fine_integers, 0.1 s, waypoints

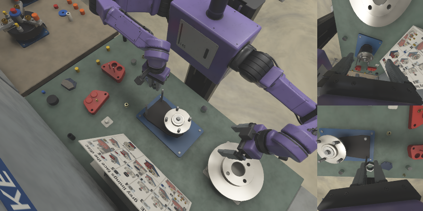R 363 0 199, 0 0 -100, 25 -97 0, 24. L 355 355 253, 8 -46 -88, 98 18 0, 94. Base. Camera 676 293 888, -34 -28 -90, -71 70 5
36320,-44,19936,31130,3931,-29,2361,35494,35480,25337,17546,20946,-4344,9400,0,0,0

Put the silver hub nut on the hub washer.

36913,1842,19723,30810,6156,35,1969,35551,35435,25286,17542,20942,-4349,9400,-1,0,-5
